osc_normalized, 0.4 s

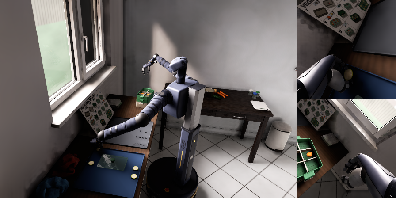R 706 -284 290, 0 0 -100, 61 79 0, 14, tips 15 32 125, 21 61 125, 4 61 126, -12 62 122, -28 63 109. L 274 679 23, 0 0 -100, -100 9 0, 19, tips 15 -23 124, 17 -71 125, 6 -44 69, -10 -40 61, -21 -39 56. Base. Camera -829 1375 1119, 59 -67 -45, -73 -68 5

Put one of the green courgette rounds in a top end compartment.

[0.000, 0.000, 0.000, 0.000, 0.000, 0.000, 0.72, 0.000, 0.000, 0.000, 0.000, 0.000, 0.000, 0.000, 0.000, 0.000, 0.000, 0.000, 0.000, 0.000, 0.000, 0.000, 0.105, -0.289, 0.214, -0.001, 0.013, -0.026, 0.89, -0.006, 0.085, 0.034, -0.015, -0.079, 0.035, 0.000, 0.000, -0.017, 0.001, 0.001, -0.016, -0.004, 0.000, -0.009, 0.000, 0.000, 0.000]
